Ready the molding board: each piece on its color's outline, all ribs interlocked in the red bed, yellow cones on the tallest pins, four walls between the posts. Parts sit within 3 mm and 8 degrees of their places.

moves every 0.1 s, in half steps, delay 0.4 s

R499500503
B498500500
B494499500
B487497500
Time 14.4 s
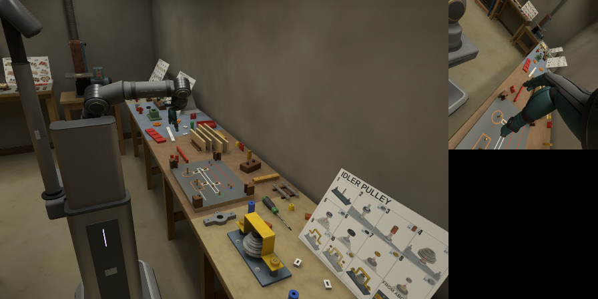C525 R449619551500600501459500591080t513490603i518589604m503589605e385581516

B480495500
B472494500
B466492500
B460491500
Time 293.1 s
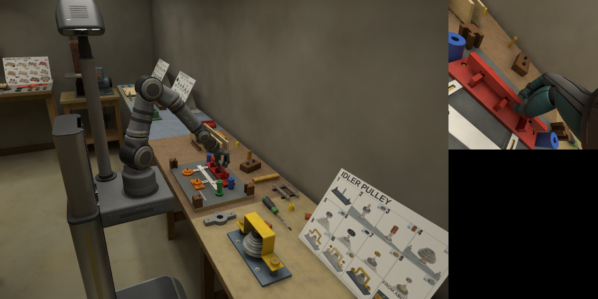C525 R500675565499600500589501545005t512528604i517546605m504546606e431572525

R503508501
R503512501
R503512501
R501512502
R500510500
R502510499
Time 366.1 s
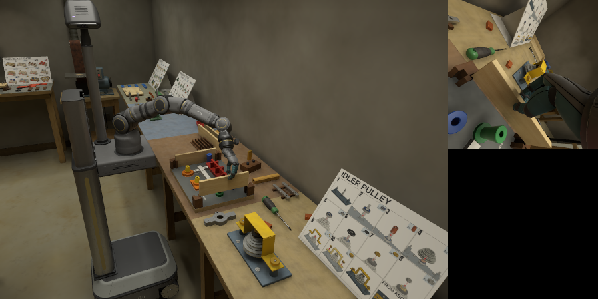C525 R509662520483597484548494412006t513529604i516547606m504548605e433606585

hold
R500500500
R500502500
R500506500
R499510498499500498500
R500512500501500497500
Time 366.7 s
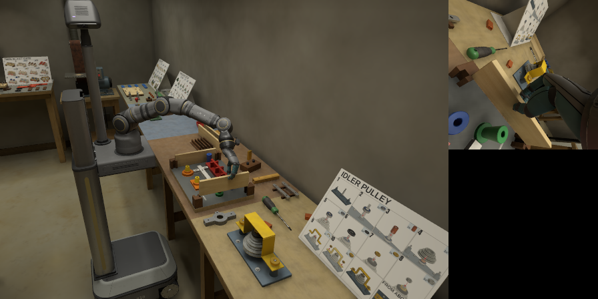C525 R509663520482597484547494412006t513529604i516547606m504548605e434607585

R500510500
R500506500
hold
hold
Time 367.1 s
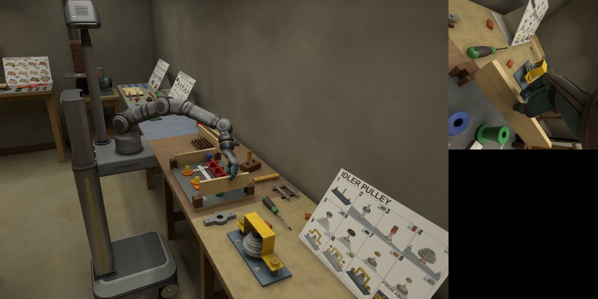C525 R509664520482597484547494412006t513529604i516547606m504548605e434607585

hold
R498506501
R498512501
R497520502499500498500
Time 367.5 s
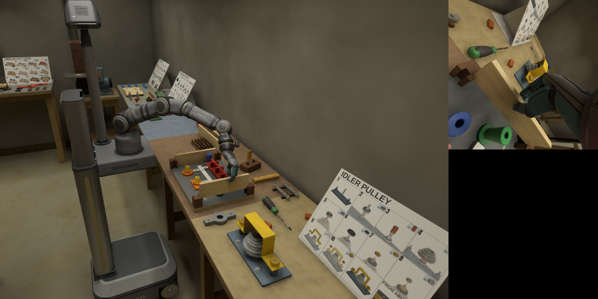C525 R509665520483597484547494412006t513529604i516547606m504548605e434607585

R498524501
R498526501
R498528501
R501526502
R501522502
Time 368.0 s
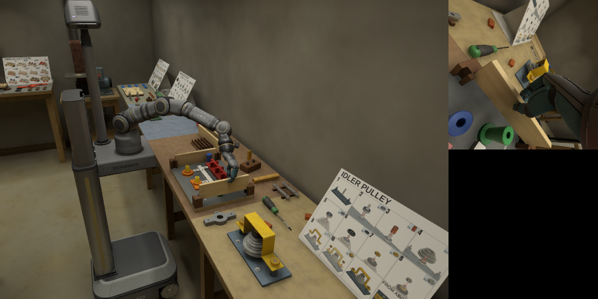C525 R509667520483597484547494412006t513529604i516547606m504548605e434607585

R501516502
R500512500
R498508501
hold
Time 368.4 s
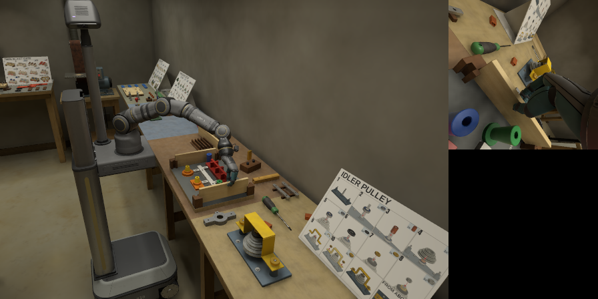C525 R509671520484597484547493412006t513529604i516547606m504548605e435608585

hold
hold
hold
Rt500513495i501490496m500497498
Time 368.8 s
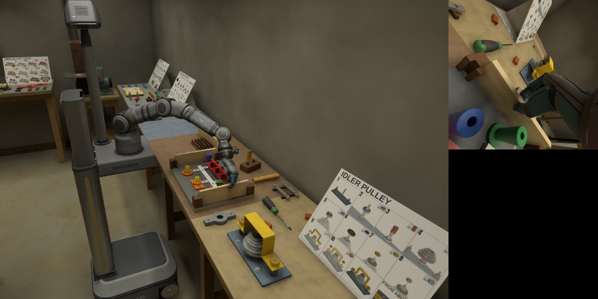C525 R509673520484597484547493412006t513529604i516547606m504548605e435609585

Rt500499500i500499500m500499500
Ri500501500m500501500
Rt500499500i499502500m500502500
Rt500499500i499502500m500503500
Rt500498500i499502500m500503500
R500500500t500493500i500509499m500507500
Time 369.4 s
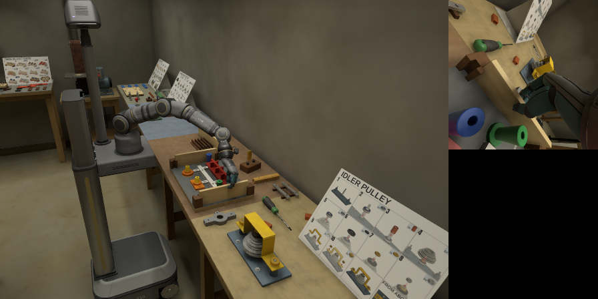C525 R509674520484597484547493412008t513527605i517548606m503549605e435609585

Rt500495500i501507499m500505500
Rt500497500i502505499m500504500
hold
R500494500
R500486500
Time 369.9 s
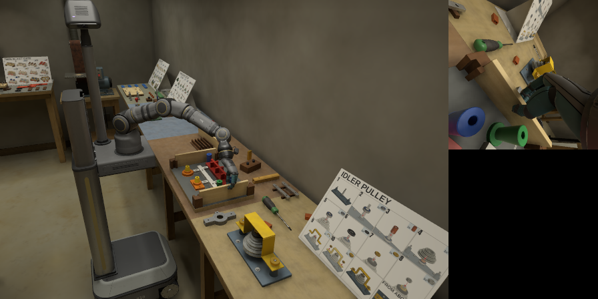C525 R509674520484597484547493412013t513526605i515551606m503552605e435609585

R500474500
R500460500
R500452500e490482492
R500450500
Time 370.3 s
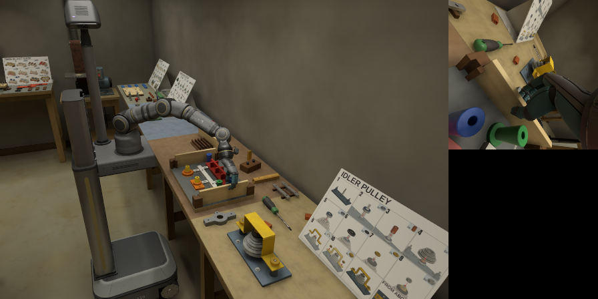C525 R509674520484597484547493412022t513522605i517557605m503556605e435609585

R500460500
R501474502
hold
hold
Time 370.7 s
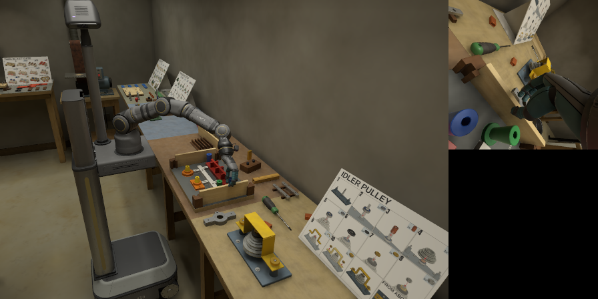C525 R509670520484597484547493412022t513522605i517557605m503557605e434607585

hold
hold
R495490518502494499500
R490482536504488499500
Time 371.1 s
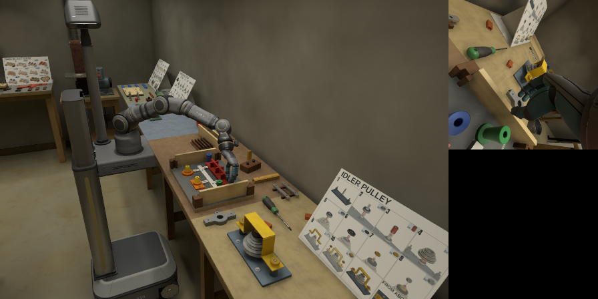C525 R509664520484597484547493412022t513522605i517557605m503557605e433606584

R484466562506480498500
R480458584508474497500
R475456605509470496500
R469460618509466496500
R468468626511462498500
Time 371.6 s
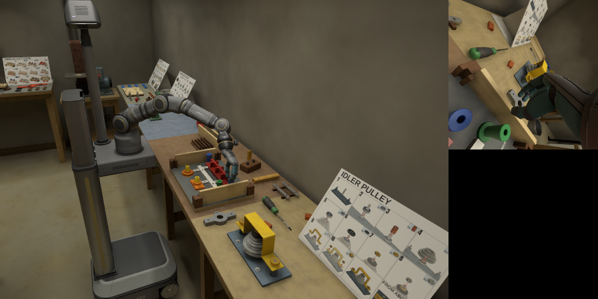C525 R508663522485597484549493413022t513522605i517557605m503557605e432603586

R467476632511460498500
R469484635511460498500
R470488637512462497500
R472492636512462497500
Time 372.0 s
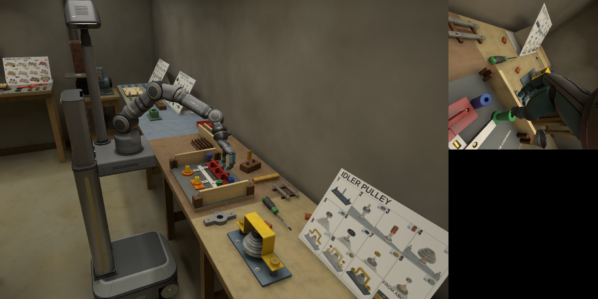C525 R505657536489598486561495421022t513522605i517557605m503557605e424589592

R472492636512462497500
R470492637511460498500
R470492637511460498500
R470492637511460498500
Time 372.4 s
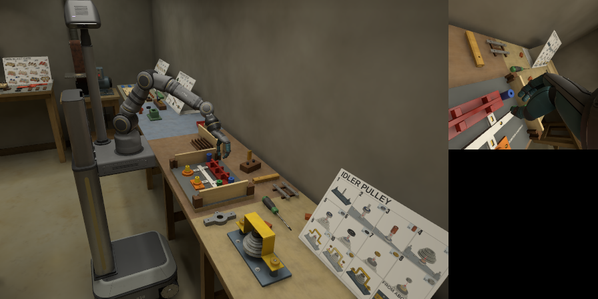C525 R500654556494599489576498436022t513522605i517557605m503557605e412579598

R470494637511462498500
R471496638511462498500
R474500639509462499500
R478506638506462501500
